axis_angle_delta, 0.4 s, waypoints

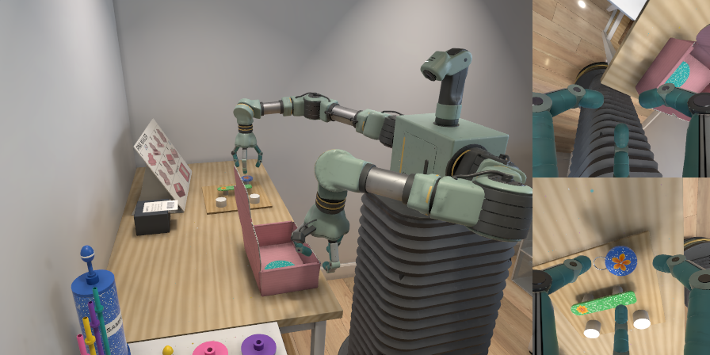R 499 -585 96, 0 0 -100, -67 74 0, 82, tips 0 -48 147, 43 25 147, -43 25 147. L 485 240 171, 0 -20 -98, 86 -49 10, 44, tips 0 30 132, 26 -15 133, -26 -15 133. Base. Camera 781 949 677, -22 -90 -38, -97 23 -1

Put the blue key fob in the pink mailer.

right position: 0.0 -0.2 -4.3; rotation: 0.01 0.01 -1.00 14.2; gripper: 6.7; thumb: 0.0 0.6 -0.1; index: -1.0 -0.6 -0.1; middle: 1.0 -0.6 -0.1
left position: 0.0 0.0 0.0; thumb: 0.0 0.0 0.0; index: 0.0 0.0 0.0; middle: 0.0 -0.1 0.0
base: 0.0 0.0 0.0
